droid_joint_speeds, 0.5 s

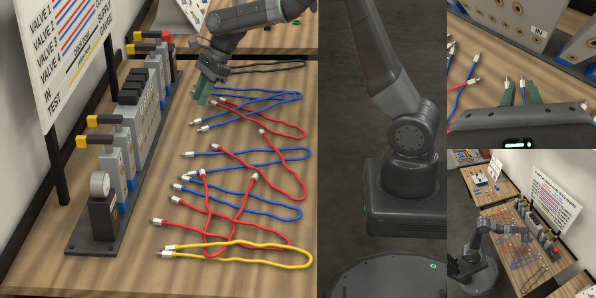R joints 16 35 73 28 55 -64, 639 -132 80, 41 29 -86, 58 -82 0, 26. Torso joints 324. Base. Camera 302 1563 1025, 13 -83 -54, -99 -13 -5

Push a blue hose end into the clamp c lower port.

[0.00, 0.15, 0.08, 0.09, -0.20, -0.15, 0.71, 0.000, 0.000, 0.000, 0.000]
